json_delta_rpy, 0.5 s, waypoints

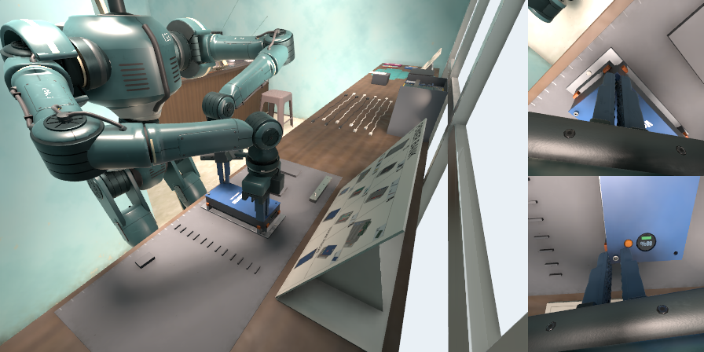R 518 -76 62, 1 1 -100, -16 99 0, 12. L 349 -8 61, 0 0 -100, 82 58 0, 5. Base. Camera 754 -465 462, -43 72 -54, 85 52 2

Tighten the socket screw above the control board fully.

{"right": {"position": {"x": 0.2, "y": -0.5, "z": -0.5}, "rotation": {"roll": -0.4, "pitch": 0.2, "yaw": 28.4}}, "left": {"position": {"x": 0.7, "y": -0.6, "z": 0.2}, "rotation": {"roll": 0.0, "pitch": -0.3, "yaw": -28.4}, "grip": 0.00}, "base": {"forward": 0.3, "left": 0.1, "turn_left": 0.0}}
